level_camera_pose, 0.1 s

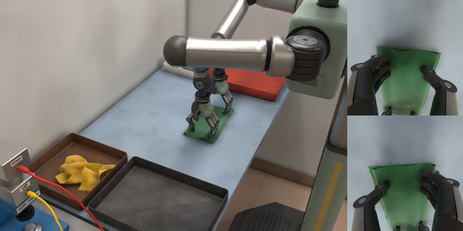R 203 908 1397, 4 100 -2, 90 -4 -43, 66, tips 0 -43 145, 23 41 147, 0 41 147, -23 41 147. L 120 909 1220, 3 100 -2, -90 4 42, 66, tips 0 43 145, 23 -41 147, 0 -41 147, -23 -41 146. Base. Camera 933, 0 56 83, 100 0 0
R551727599504600498590496457066t500500500i500500500m500500500r500500500 L530727555503600498410504542066t500500500i500500500m500500500r500500500 B500500500

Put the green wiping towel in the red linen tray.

L530728555503600498410504542066r500499500
